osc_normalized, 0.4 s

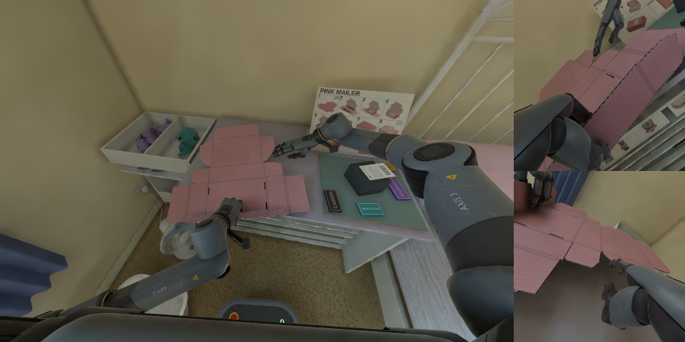R 682 -143 825, 1 5 -100, 15 99 5, 49, tips 28 82 93, 33 142 96, 6 152 102, -22 144 97. L 421 91 784, 21 -3 -98, -97 13 -22, 0, tips 18 -39 123, 24 -53 124, 6 -50 123, -13 -46 119. Base. Head 3 48. Camera 129 4 1362, 67 4 -74, 5 -100 0

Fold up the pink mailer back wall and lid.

[-0.029, -0.026, -0.152, 0.041, -0.007, -0.125, -0.04, 0.000, 0.000, 0.000, 0.000, 0.000, 0.000, 0.000, 0.000, 0.000, 0.000, 0.000, 0.000, -0.014, -0.002, -0.037, -0.025, -0.112, -0.005, 1.00, 0.000, 0.000, 0.000, 0.000, 0.000, 0.000, 0.000, 0.000, 0.000, 0.000, 0.000, 0.000, 0.000, 0.000, 0.000, 0.000, 0.000]
